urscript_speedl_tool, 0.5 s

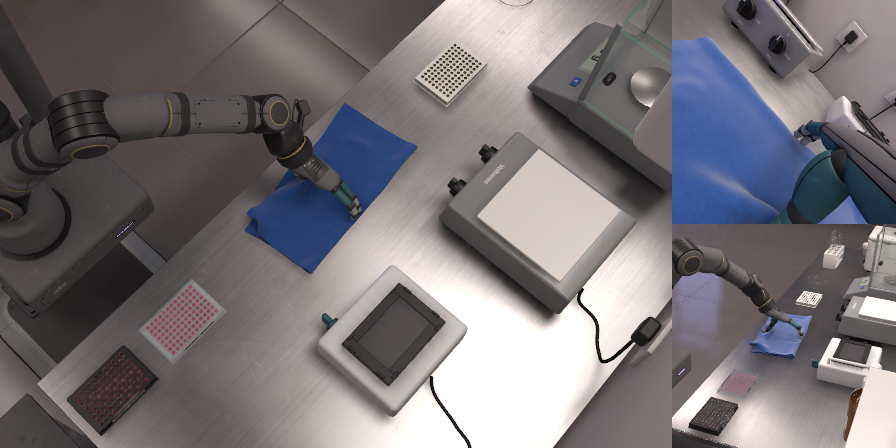R -1 1391 653, 6 100 -4, 78 -8 -62, 81, tips 11 -31 90, 18 107 92, 3 108 93. Camera 2295, 1 92 39, 100 -1 0

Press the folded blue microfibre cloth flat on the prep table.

speedl(in_tool([-0.001, 0.001, 0.000, 0.00, 0.00, 0.00]), a=5)
rq_move(0)
set_thumb([0.001, 0.011, 0.009])
set_index([0.000, -0.006, 0.002])
set_middle([0.000, -0.006, 0.002])
